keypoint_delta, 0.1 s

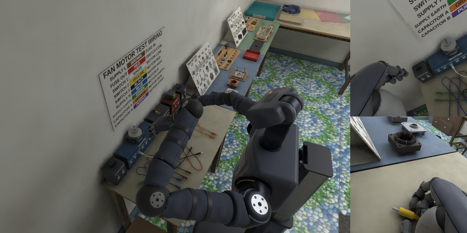R 150 1169 1253, -12 91 41, 96 0 28, 13, tips 17 27 106, 17 67 108, 6 44 74, -10 40 66, -22 40 59. L -26 719 616, 0 100 0, 93 0 -37, 96, tips 15 12 123, 21 -106 124, 4 -106 125, -13 -107 122, -28 -104 102. Camera 1166, 1 70 71, 100 -1 0

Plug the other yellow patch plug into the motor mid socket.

R500500500504501501495501499t500503500i500496500m500500500r500500500l500500499 L500500500
